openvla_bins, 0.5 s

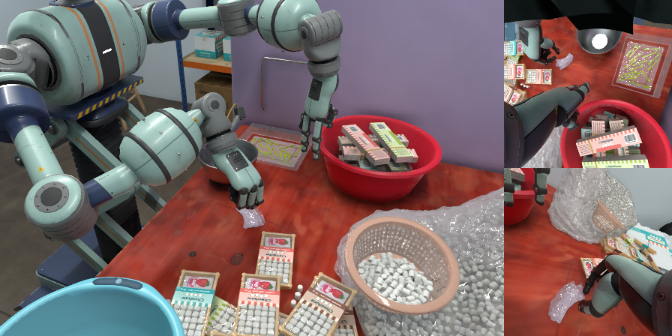R -15 81 825, -4 79 61, 66 48 -58, 0, tips 15 27 125, 21 50 117, 5 32 80, -10 32 70. L 194 -109 868, 67 38 64, 56 -82 -10, 0, tips 55 -103 75, 27 -144 97, 5 -41 64, -18 -145 97. Camera 575, 0 -83 -55

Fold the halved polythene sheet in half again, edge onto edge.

136 127 127 135 155 155 11 128 128 128 128 133 132 128 129 125 128 128 128 128 128 128 128 128 128 0 128 128 128 128 128 128 128 128 128 128 128 128
